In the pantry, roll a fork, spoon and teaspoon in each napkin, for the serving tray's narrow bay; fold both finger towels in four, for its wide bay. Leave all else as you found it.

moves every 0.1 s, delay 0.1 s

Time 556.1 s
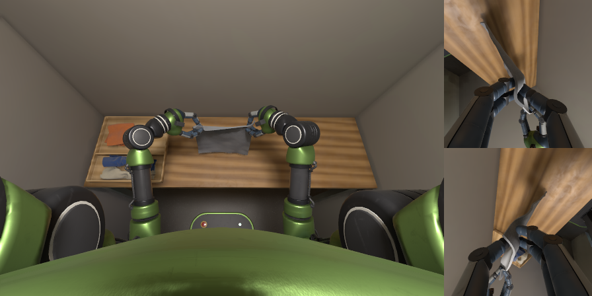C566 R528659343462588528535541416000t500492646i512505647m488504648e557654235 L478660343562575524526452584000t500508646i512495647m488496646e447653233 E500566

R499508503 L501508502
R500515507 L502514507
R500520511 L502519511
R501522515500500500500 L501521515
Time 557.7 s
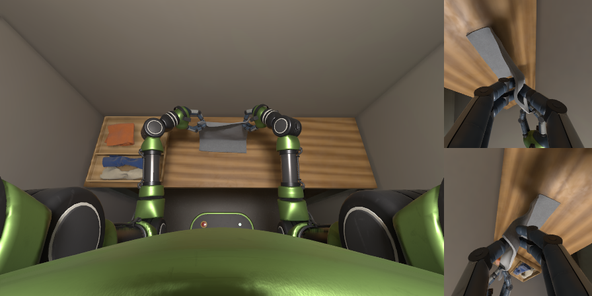C566 R528683362462588527535541416000t500492646i512505647m488504648e556654247 L479683363562575523526452584000t500508646i512496647m488496646e446654248 E500566

R499519519 L500518520
R499519519 L499519520
R500519520 L499519520
R501520521 L499520520
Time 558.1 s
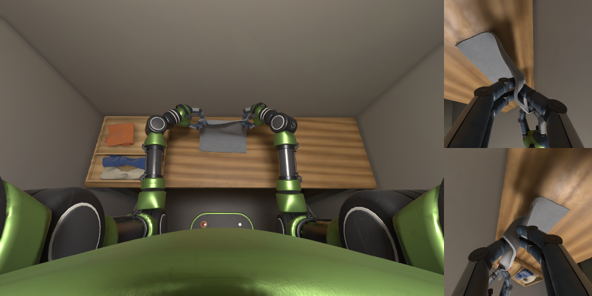C566 R528689369462588527535541416000t500492646i512505647m488504648e556654252 L479689369562575524526452584000t500508646i512496647m488496646e446654254 E500566

R501520521 L499520520
R501520520 L499520521
R501519520 L500519520
R501517517 L500517517
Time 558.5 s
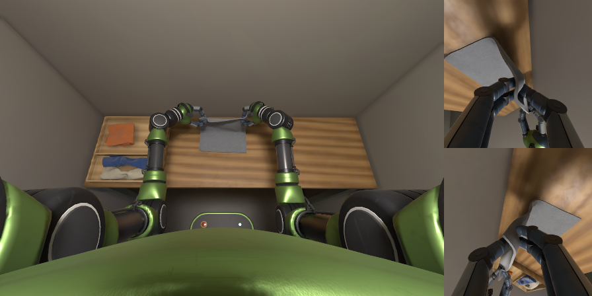C566 R528696376462588527535541416000t500492646i512505647m488504648e556654259 L479696376562575523526452584000t500508646i512496647m488496646e445653261 E500566

R501513513 L500513514
hold
R500503503
hold
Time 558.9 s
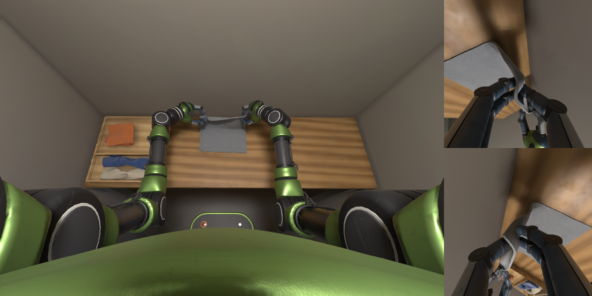C566 R528700380462588527535541416000t500492646i512505647m488504648e556653263 L479700380562575524526452584000t500508646i512496647m488496646e445652267 E500566

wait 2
R501499499
hold
R501500498 L500500498
R500501494 L500501495499500501500
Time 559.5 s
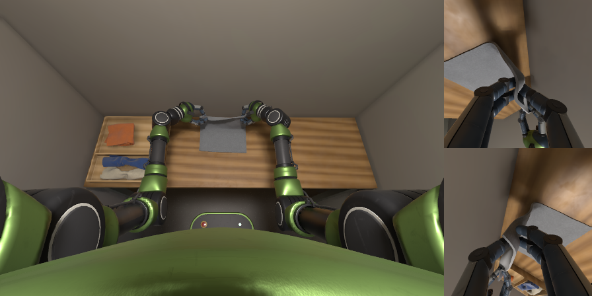C566 R528700380462588527535541416000t500492646i512505647m488504648e556653264 L479700381562575524526452584000t500508646i512496647m488496646e445652267 E500566

R499502490499501500500 L500503490
R499504485 L500504485498499501500
R500506481498502500500 L500506480498498501500
R500508478498502500500 L500507478497498502500
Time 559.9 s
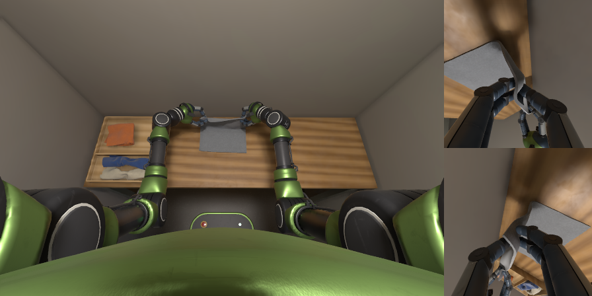C566 R528701378462588527535541416000t500492646i512505647m488504648e556653262 L479701378561576523527453584000t500508646i512496647m488496646e445653265 E500566

R500508477497502500500 L500507478497498502500
R499509477497502500500 L501508479497498502500
R499509479497502500500 L500509480497498502500
R500511479498502499500 L500511480497498502500
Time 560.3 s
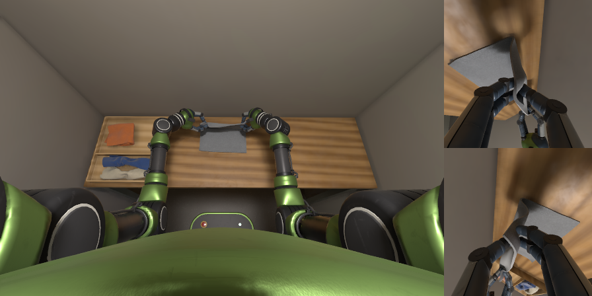C566 R528703372463589526533539414000t500492646i512505647m488504648e556654256 L479703372559578522526456586000t500508646i512496647m488496646e445654259 E500566

R500512480498502499500 L499511480497498502500
R500513480498502500500 L500512480497498501500
R500513481498502500500 L500513480497498501500
R500514481498502500500 L500514481497498501500
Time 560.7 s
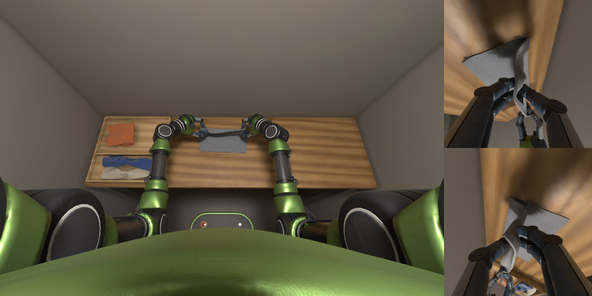C566 R528707365464590524531536412000t500492646i512505647m488504648e556654251 L479707366557579521525460588000t500508646i512496647m488496646e446654254 E500566

R500514482498502500500 L499514483497499502500
R500515482498502500500 L499514484497499502500
R500516482497502500500 L500514484497499502500
R501517483 L500515484497498501500
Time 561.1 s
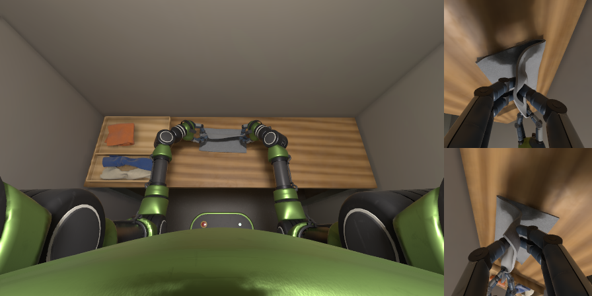C566 R528712360464591523529534411000t500492646i512505647m488504648e556654247 L479712361556581519524463590000t500508646i512496647m488496646e446654250 E500566

R501518484498501500500 L500515484498498501500
R501518485498501500500 L500517485498498501500
R501517487498502499500 L500516486498498502500
R501514489 L500515489
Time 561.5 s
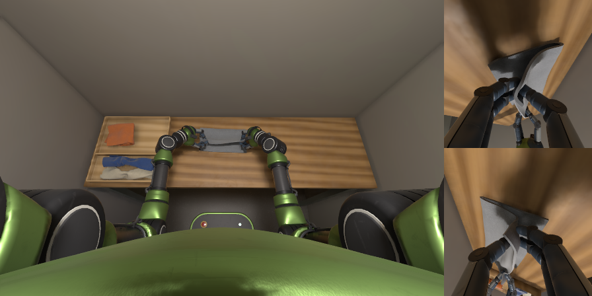C566 R528718355465591521528532409000t500492646i512505647m488504648e557654243 L479717356554582518523466591000t500508646i512496647m488496646e446654247 E500566

R500511491 L499511491498499501500
hold
hold
hold
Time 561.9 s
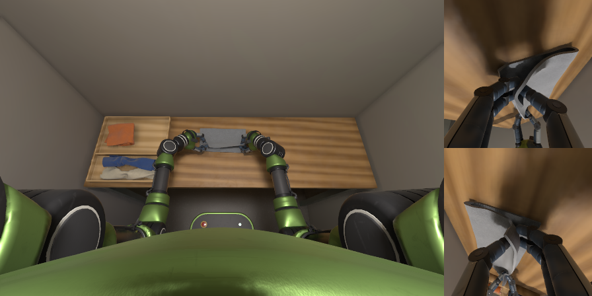C566 R528722352466592521527530409000t500492646i512505647m488504648e557654242 L479721354553583517522468592000t500508646i512496647m488496646e446654245 E500566

hold
R500499498t500527484i500479488m500477487 L500500498t500473483i500521488m500519489
R500499497t500514491i500491493m500490493 L500499497t500486491i500509493m500507494
R500498496t500495498i500508498m500509498 L500499496t500505498i500491498m500490499
R500497495t500486500i500516500m500518499 L500498494t500515500i500483500m500483500
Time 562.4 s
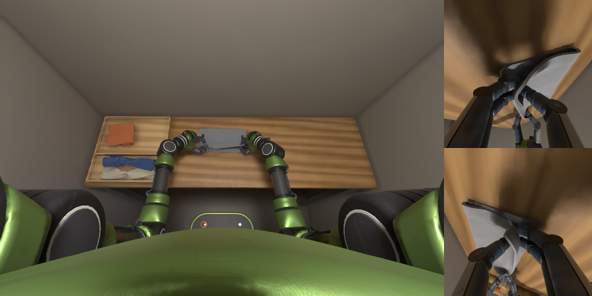C566 R528722352466592520527530409000t500492645i512506646m488505647e557654241 L479721353553583516522468592000t500508645i512495646m488495646e446654245 E500566

R501496493t500484501i500517500m500518499 L500498492t500517501i500482500m500482501
R501496490i500513501m500514500 L499497490i500487501
R501495486t500495500i500505500m500505500 L499496487t500505501i500495501m500495501
R501494482 L499495483
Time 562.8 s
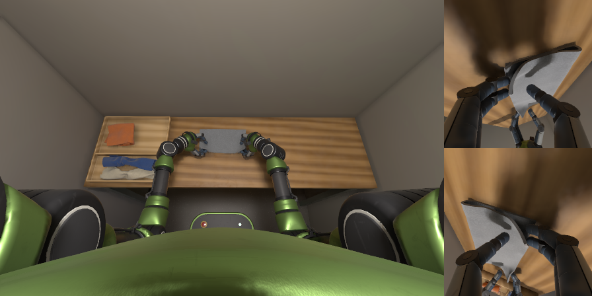C566 R528721350466592521527530409029t500476645i512522646m488522646e557654240 L479720351553583516522468592029t500524645i512477646m488478646e446654243 E500566

R503490480t500501500 L499490480t500499500i500501500
R506486479 L499485479
R511479481 L498479481
R517473484 L497473484
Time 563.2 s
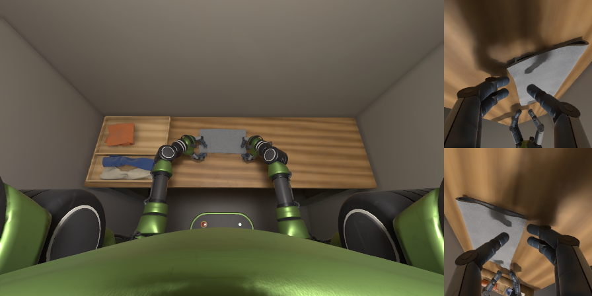C566 R529718344466592521527531409029t500477645i512523646m488522646e557653234 L478717345553583516522468592029t500523645i512478647m488478647e446654237 E500566

R522467489 L496468488
R524465493 L496467491
R518473497 L497474495
hold
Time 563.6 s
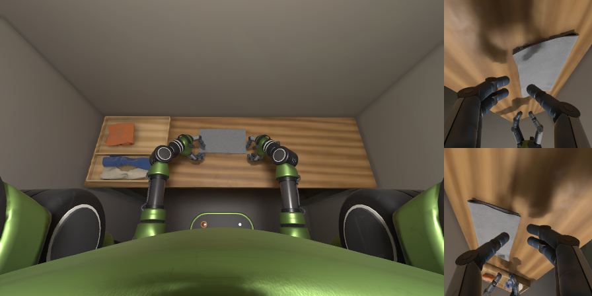C566 R536708341466592521527531409028t500477645i512523646m488522646e556652228 L477708342553583517522468592028t500523645i512478646m488478647e447653232 E500566

R504494499
hold
hold
hold
R504498498500499500500t500490500i500509500m500509500 L503498501501503502500t500509500i500492500m500492500
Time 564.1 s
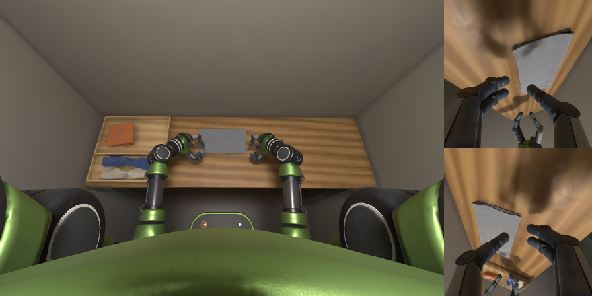C566 R537706341466592521527530409028t500477645i512523646m488522646e555652228 L477706341553583516522468592028t500523645i512478646m488478647e447653230 E500566

R508496498501498500500t500482500i500517500m500518500 L506497504502506504500t500510500i500490500m500490500
R514493497501497499500t500475500i500524500m500525500 L511496508504511507500
R519490497502495498500t500473500i500527500m500527500 L514495510505515509500
R523489496502494498500t500474500i500528500m500528500 L515494512506518510500
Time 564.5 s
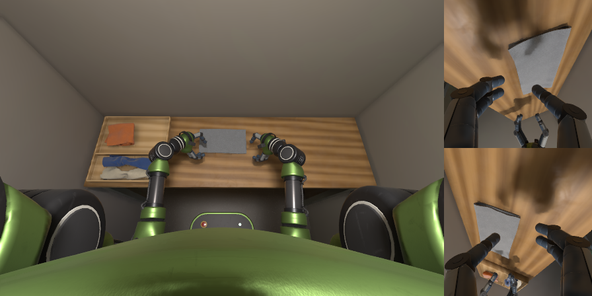C566 R540704340466592520529531409067t500457646i512541647m488541647e554652228 L479705343550585515530467590046t500532645i512469647m488469647e446653232 E500566

R525488496503494497500t500473500i500529500m500528500 L516494512506519511500
R525489496503494497500t500484501i500519500m500519500 L516494512506519511500
R525489496503494497500t500489499i500511499m500511499 L517494512506519511500
R525488496503494498500t500495499 L517493512506520511500
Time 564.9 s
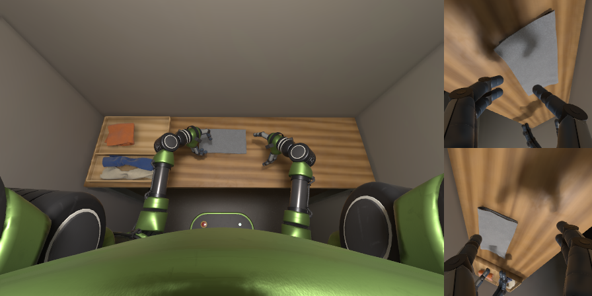C566 R547701339467592521535533412126t500429646i512572647m488572647e552652229 L483704347542590511551466579048t500533645i512468647m488468647e446654239 E500566

R525488497503494498500m500501500 L516493512506520511500
R525488497503494498500 L516494512506520511500
R525489498502494497500 L516494512506519511500
R525489497502494497500 L516495512505519511500
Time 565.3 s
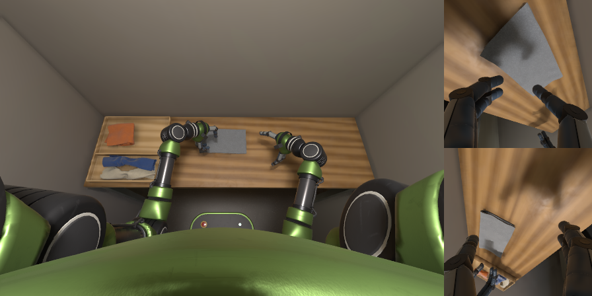C566 R555698339467592522542535416126t500425645i512574647m488574647e550653231 L488702351533594509570469564048t500533645i512468647m488468647e446654248 E500566

R525490496502494497500 L516496511505519511500
R525490497503494497500 L516502511503520511500
R526489497503494497500 L516507511502520510500
R526489497502495497500 L515512511500521510500
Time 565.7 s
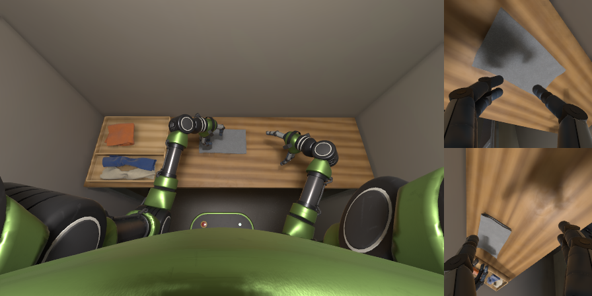C566 R563694338469592522548536420126t500424645i512574647m488574647e550653235 L493702354523597507585476546048t500533645i512468647m488468647e448654256 E500566

R526490497502495497500 L514514511500521510500
R526490496502495497500 L513515511499521510500
R526490496502495497500 L513516510499520510500
R526490495502495497500 L513516510499520510500
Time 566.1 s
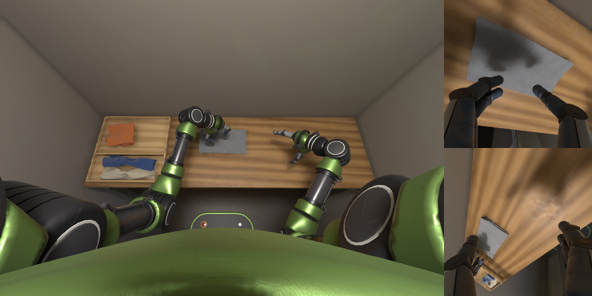C566 R572691337470593523554536424126t500424645i512574647m488574647e551654239 L497706358513599503596486526048t500533645i512468647m488468647e451652267 E500566

R526490496502495497500 L512517509499520510500
R526490496502495497500 L512522509500518509500
R525491497502495497500 L509527507500515507500
R522492497502495497500 L506529505500510505500
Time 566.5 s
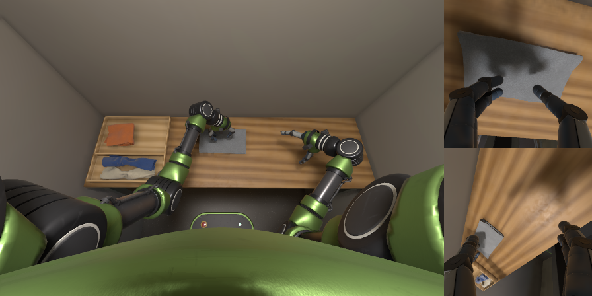C566 R580689336472593524559536428126t500424645i512574647m488574647e552654243 L501713361503600500600497505048t500533645i512468647m488468647e455649277 E500566

R518494498 L502525502
R511495498 L500516500
R505497498500499499500 L499509499
hold
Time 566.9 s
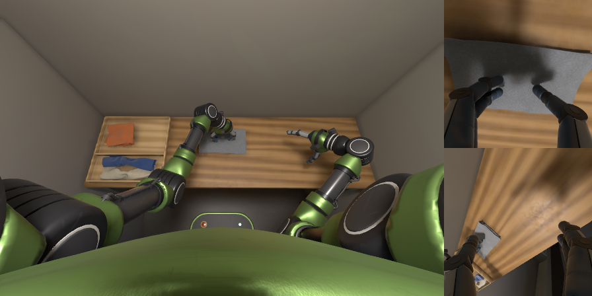C566 R585687336473593524562536430126t500424645i512574647m488574647e555654246 L502720362500600500600500499048t500533645i512468647m488468647e457647282 E500566

hold
hold
hold
L500502499
L500506498
